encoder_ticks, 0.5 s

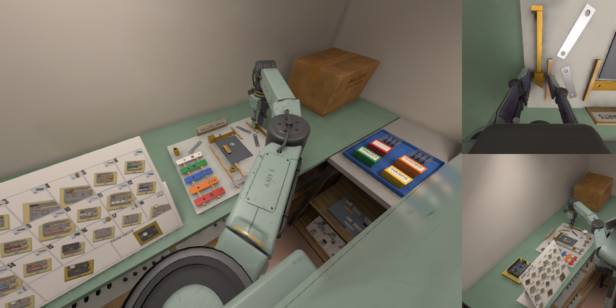R joints 63 95 -92 40 -85 93 -24, 732 -483 41, 0 0 -100, -1 100 0, 33. Torso joints 616. Base. Head -30 48. Camera 224 -39 544, 58 -34 -74, -50 -87 0
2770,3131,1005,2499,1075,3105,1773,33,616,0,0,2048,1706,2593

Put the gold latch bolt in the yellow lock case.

2773,3131,1005,2507,1076,3105,1778,10,616,0,0,2048,1707,2593
